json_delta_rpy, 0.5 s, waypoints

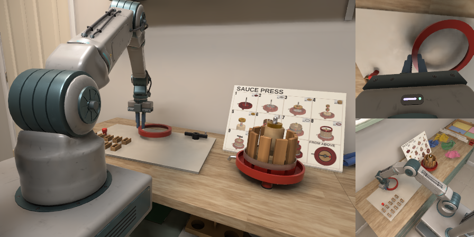R 636 214 52, 0 0 -100, 24 -97 0, 14. Base. Camera -193 -337 344, 89 38 -24, 41 -91 4

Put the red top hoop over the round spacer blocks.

{"arm": {"position": {"x": -18.8, "y": -150.0, "z": 102.9}, "rotation": {"roll": -0.1, "pitch": -0.1, "yaw": -15.1}, "grip": 0.00}}
